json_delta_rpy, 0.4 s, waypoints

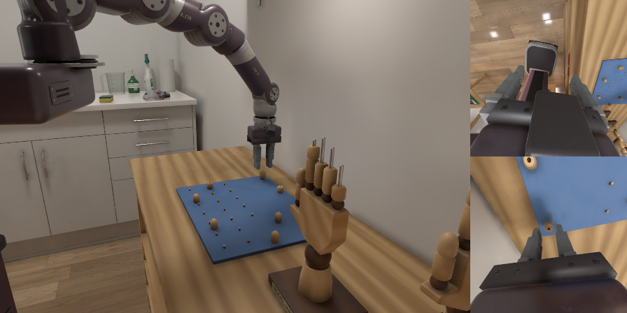R 376 -610 62, 0 1 -100, -24 97 1, 30. L 347 -48 276, 0 0 -100, 0 -100 0, 94. Base. Camera -555 -450 394, 95 -7 -31, -8 -100 0

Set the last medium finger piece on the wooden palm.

{"right": {"position": {"x": -0.6, "y": 0.7, "z": -31.4}, "rotation": {"roll": 0.2, "pitch": 0.2, "yaw": 0.0}}, "left": {"position": {"x": 0.0, "y": -0.2, "z": -0.1}}}
